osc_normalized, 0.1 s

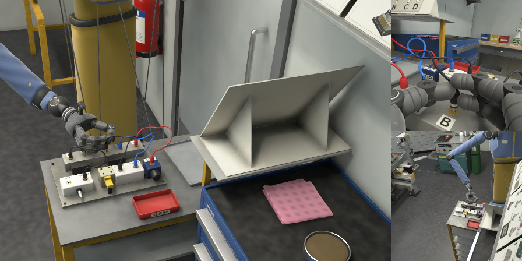R 695 -450 86, 98 18 -8, 19 -98 2, 0, tips 0 -14 159, 15 1 158, -15 11 160. Base. Camera 1937 -1088 1116, -63 52 -57, 60 80 6

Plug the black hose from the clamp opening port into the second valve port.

[0.000, 0.000, -0.020, 0.000, 0.000, 0.000, 1.00, 0.000, 0.000, 0.000, 0.000, 0.000, 0.000, 0.000, 0.000, 0.000, 0.000, 0.000, 0.000]
